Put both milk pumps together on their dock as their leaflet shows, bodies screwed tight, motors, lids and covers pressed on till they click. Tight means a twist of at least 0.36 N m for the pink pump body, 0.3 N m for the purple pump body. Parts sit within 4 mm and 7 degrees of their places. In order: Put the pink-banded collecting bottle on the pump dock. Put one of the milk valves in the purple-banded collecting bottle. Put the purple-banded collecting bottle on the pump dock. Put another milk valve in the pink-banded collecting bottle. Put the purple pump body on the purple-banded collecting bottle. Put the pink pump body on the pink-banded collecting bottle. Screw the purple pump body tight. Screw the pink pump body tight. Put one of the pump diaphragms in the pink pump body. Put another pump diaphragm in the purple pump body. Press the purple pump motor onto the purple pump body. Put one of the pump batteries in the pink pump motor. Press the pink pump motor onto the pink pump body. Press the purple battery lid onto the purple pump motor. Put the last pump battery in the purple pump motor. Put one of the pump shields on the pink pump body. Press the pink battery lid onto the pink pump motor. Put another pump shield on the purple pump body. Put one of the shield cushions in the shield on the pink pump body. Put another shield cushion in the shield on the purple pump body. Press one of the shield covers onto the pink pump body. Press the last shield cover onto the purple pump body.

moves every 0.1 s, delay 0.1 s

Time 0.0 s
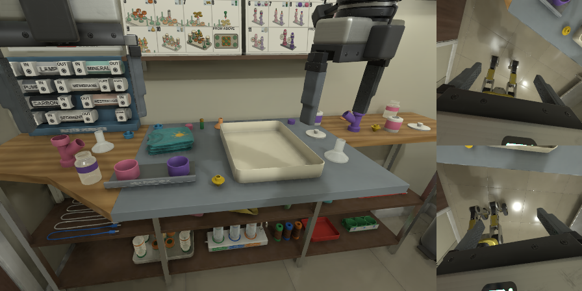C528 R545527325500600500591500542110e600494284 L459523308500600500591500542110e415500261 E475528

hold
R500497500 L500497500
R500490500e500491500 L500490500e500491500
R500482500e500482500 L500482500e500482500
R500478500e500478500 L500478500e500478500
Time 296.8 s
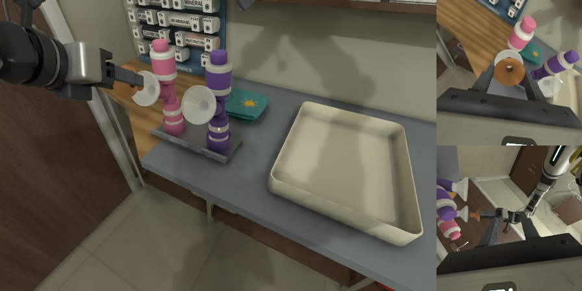C543 R508508328428550451522450416044e591508304 L454545343532557575595480475061e382513254 E485543

L502503504
L502503504
L502503504
L502503504
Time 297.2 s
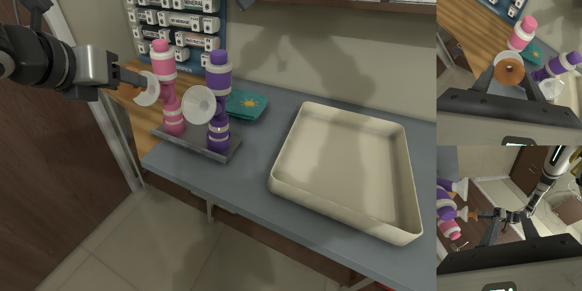C543 R508508328428550451522450416044e591508304 L455546345532557575595480475061e383514256 E485543

L502504504
L501504505
L501503505
L502503504
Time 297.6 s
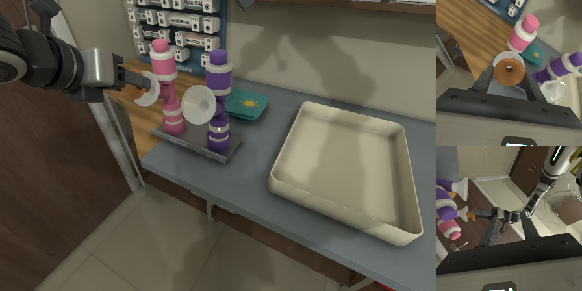C543 R508508328428550451522450416044e591508304 L456548347532557575595480475061e384514257 E485543

L502503504
L502503504
L502503504
L502503504
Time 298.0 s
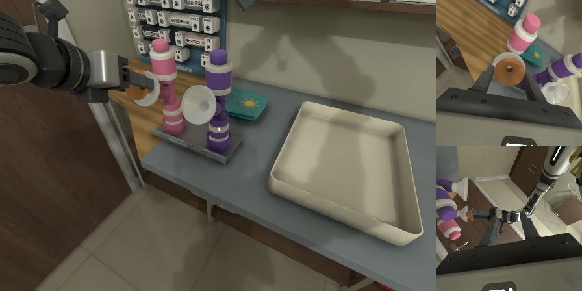C543 R508508328428550451522450416044e591508304 L457549349532557575595480475061e385515259 E485543

L502503504
L502503504
L502503504
L502503504
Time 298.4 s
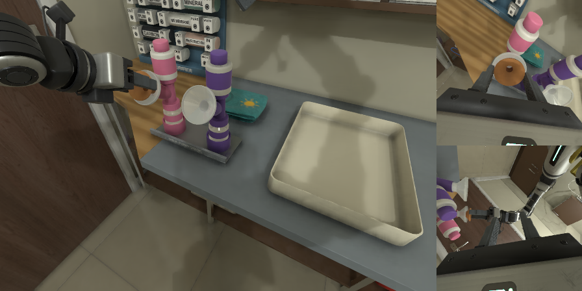C543 R508508328428550451522450416044e591508304 L458551350532557575595480475061e386516261 E485543

L501503505
L501503504
hold
hold
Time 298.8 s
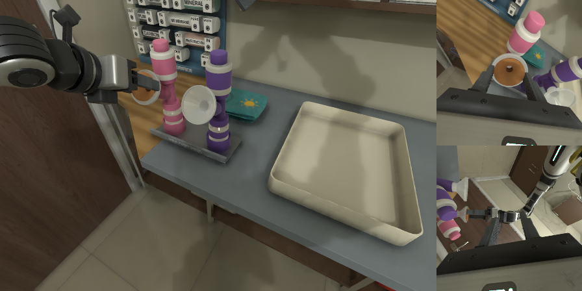C543 R508508328428550451522450416044e591508304 L458552352532557575595480475061e387516262 E485543

hold
L500500500500500500514
L500500500500500500511
hold
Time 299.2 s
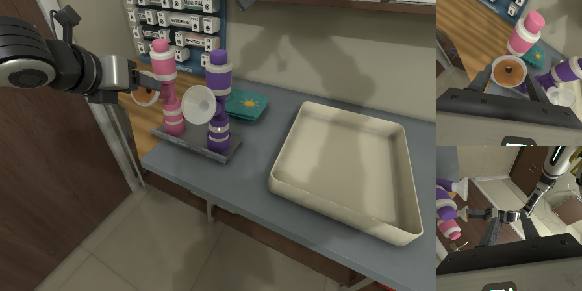C543 R508508328428550451522450416044e591508304 L458552352532557575595480475072e387516262 E485543

hold
L500499499
L499498498
L498497496e498495496
L498496495
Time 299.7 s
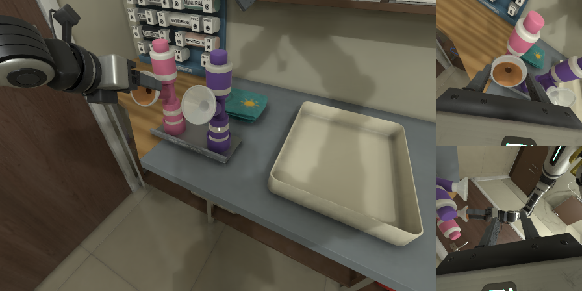C543 R508508328428550451522450416044e591508304 L458551351532557575595480475072e387515261 E485543

L498497496
L499499498
hold
hold
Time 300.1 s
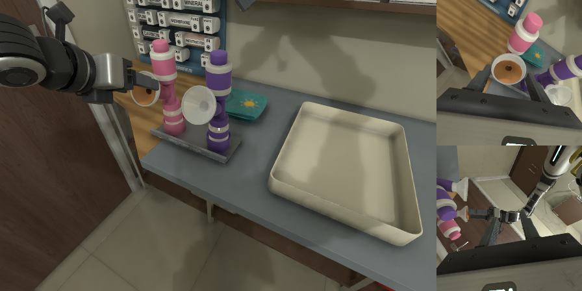C543 R508508328428550451522450416044e591508304 L457551350532557575595480475072e386515260 E485543

L500500500500501500460
L500500500500501500460
L499500500500500500460
L500500500500499500466
hold
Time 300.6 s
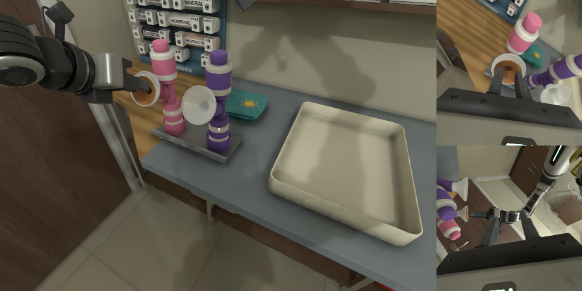C543 R508508328428550451522450416044e591508304 L457551350533557575595480475010e386515260 E485543

hold
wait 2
L500501501
L501503503
L502505505
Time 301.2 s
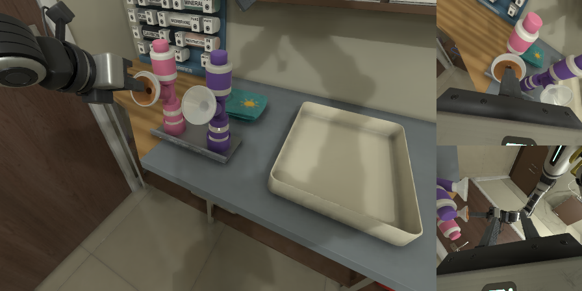C543 R508508328428550451522450416044e591508304 L457551350532557575595480475000e386515261 E485543

L503506507
L503506507
L503505506
L502505505
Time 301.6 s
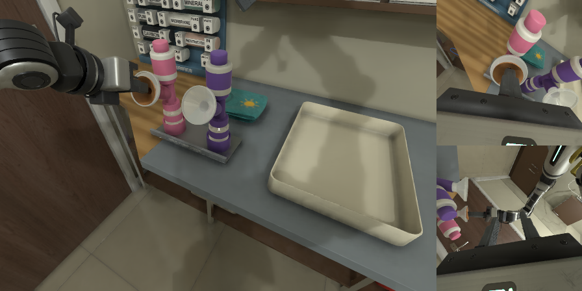C543 R508508328428550451522450416044e591508304 L459553353532557575595480475000e388517263 E485543

L502504505
L502503505
L502502504
L501502502
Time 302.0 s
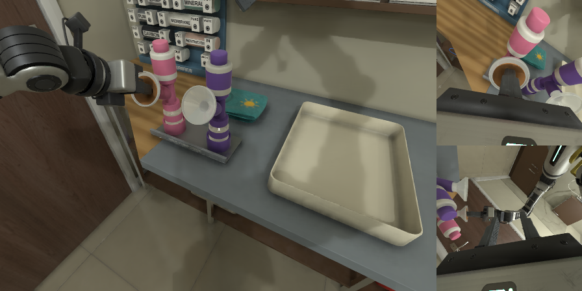C543 R508508328428550451522450416044e591508304 L460555355532557575595480475000e389517265 E485543

hold
hold
R500500500500500501516 L498496495
L495492490
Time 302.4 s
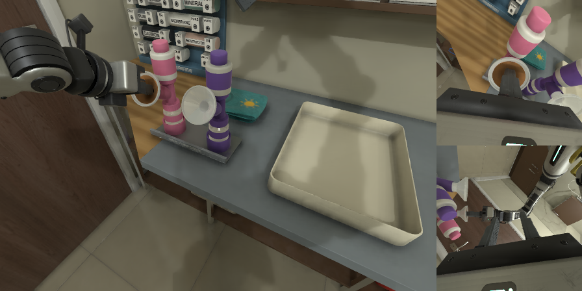C543 R508508328428550451522450416044e591508304 L460555355532557575595480475000e389517264 E485543

R500500499500500500500 L492487483
L491484479
L491484479500501500500
L493486483500501500540
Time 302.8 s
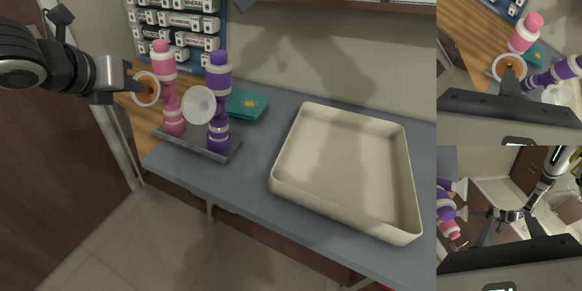C543 R508508328428550451522450416060e591508304 L456549347532557575595480475000e384515257 E485543

L496493490500500500540e496494491
L499498497500500500540
L500500500500500500510
hold
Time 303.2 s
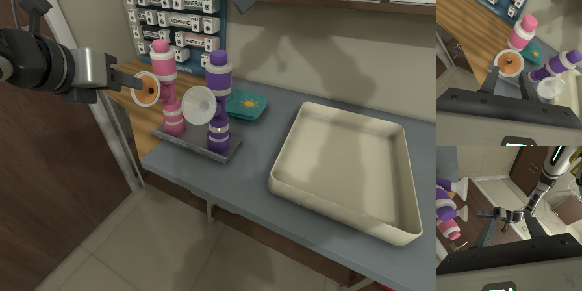C543 R508508328428550451522450416060e591508304 L455547344533557575594480474044e383514254 E485543

hold
hold
B496500495
B488500486
B478501476
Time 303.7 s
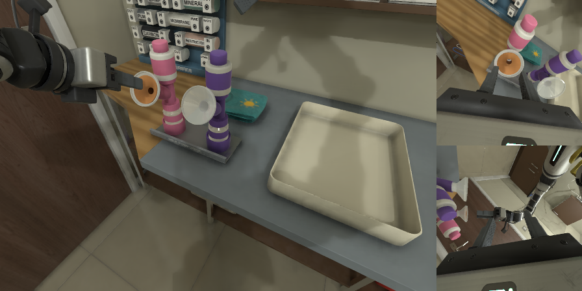C543 R508509328428550451522450416060e593508302 L455547344533557575594480474044e383513254 E485543

R502499498 L502499499 B470501467
B462501458
B455502450
L501499499 B449503443
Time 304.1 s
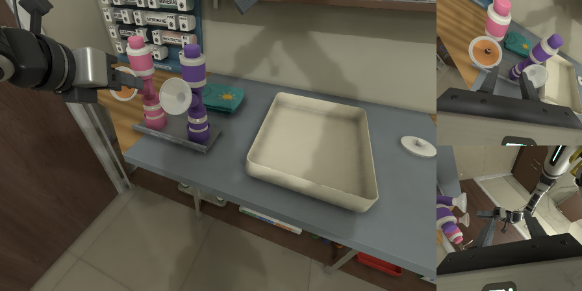C543 R508509328428550451522450416060e594508299 L455547344533557575595480474044e384514254 E485543

B444503437
B439503432
R501500500 B435504428
R501499499 L501499499 B433505426
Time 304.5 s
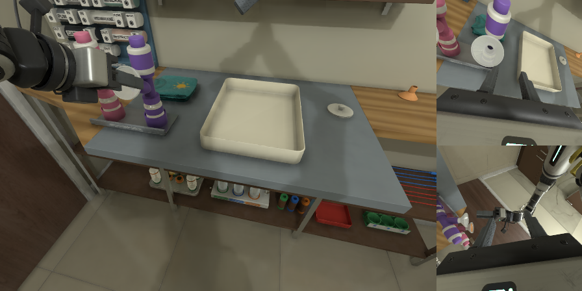C543 R508509328428549451522450416060e595508297 L455547344533557575595480474044e385513254 E485543

B432505424
B432505423
B433505424
B435505427
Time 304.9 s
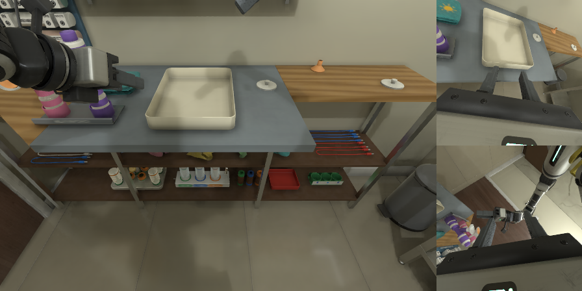C543 R508508328428549451522450416060e595508298 L455547344533557575595480474044e385513255 E485543

B438504431
B442503436
B447503441
B454503447
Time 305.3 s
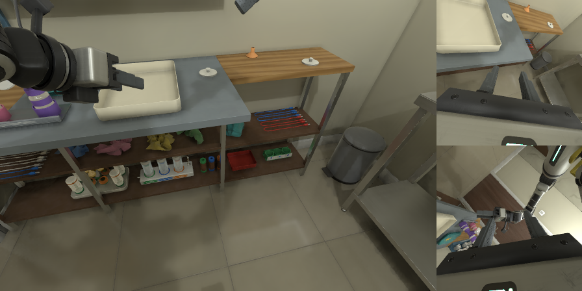C543 R508508328428549451522450416060e594508299 L455546344532557576595480474044e384513255 E485543

L498501500 B461502455
R498501501 B468501464
B476500473
B484500483
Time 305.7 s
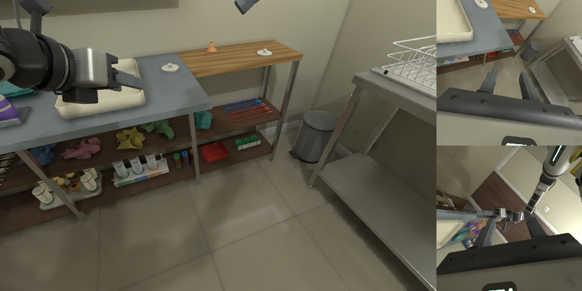C543 R508508328428550452522450416060e592508302 L455547344532557576595480474044e383514255 E485543

R498501502 L498501501 B493500492
B502500496
B510500494
B517500488
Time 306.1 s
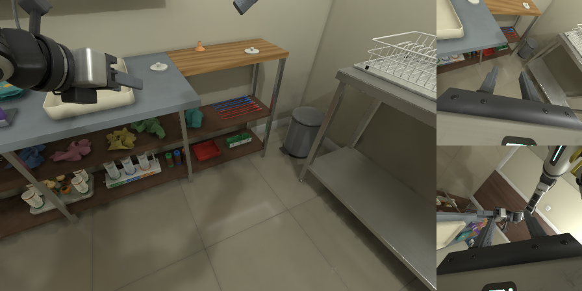C543 R508508328428550451522450416060e591508305 L455547344533557576595480474044e383514256 E485543

B523499482
B530499477
R501500501 L501500501 B537499472
B544499467
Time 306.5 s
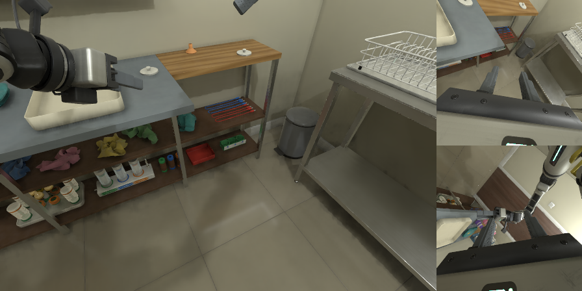C543 R508509328428550451522450416060e592508306 L455547344533557576595480474044e383514258 E485543

B549498463
B554498460
R501500500 B558498456
B562497453
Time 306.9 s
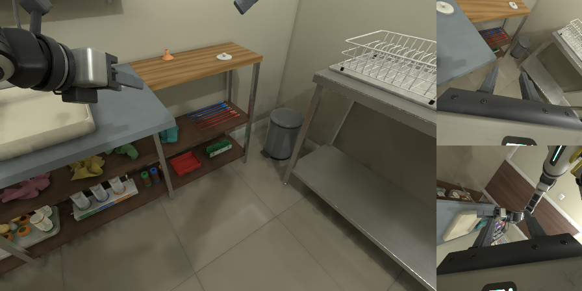C543 R508508328428550451522450416060e592508306 L455547344533557576595480474044e383514260 E485543

B565497451
B568497449
B569497448
B570496447
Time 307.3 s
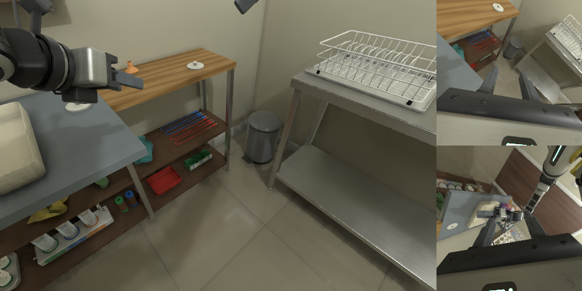C543 R508508328428550451522450416060e592508306 L455547344533557576595480474044e383514261 E485543

L501500500 B570496447
B569497448
B568497449
B566497451
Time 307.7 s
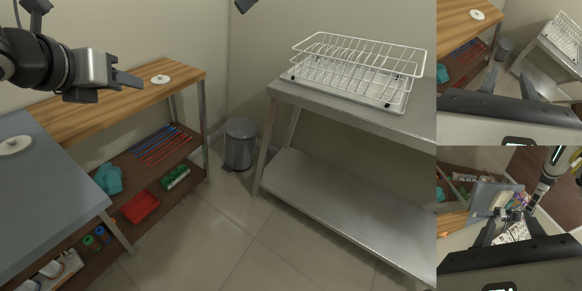C543 R508508328428550451522450416060e592508306 L455547344533557575595480474044e383514261 E485543

B562497453
B558498456
B554498459
B549498463
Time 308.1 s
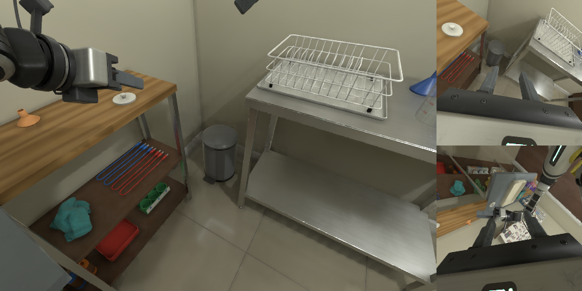C543 R508508328428550451522450416060e592508305 L455547344533557575595480474044e383514259 E485543

B543498467
B537499472
B531500477
R499500499 B524500482
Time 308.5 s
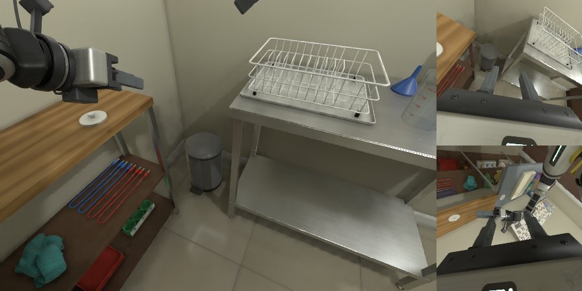C543 R508508328428550451522450416060e592508305 L455547344533557575595480474044e383514257 E485543

L499500499 B517500487
B510500493
hold
hold
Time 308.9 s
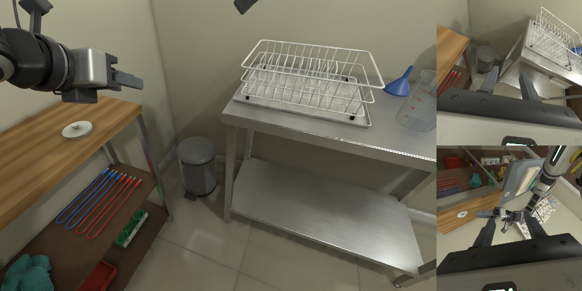C543 R508509328428550451522450416060e591508304 L455547344533557575595480474044e383514254 E485543

L500499499
hold
hold
E505500
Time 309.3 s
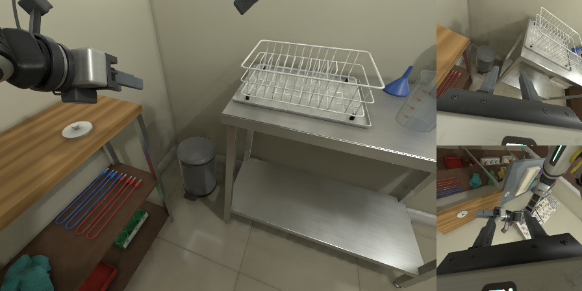C543 R508509328428550451522450416060e591508304 L455547344533557575595480474044e383514254 E485543

L500500500 E525500
E556500
E589500
E614500
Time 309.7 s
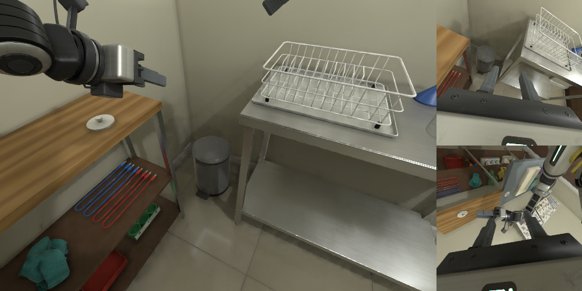C543 R527509324420550466505450414060e604508285 L478547350547557568588480456044e390514277 E496543

E626500
E621500
E599500
E565500
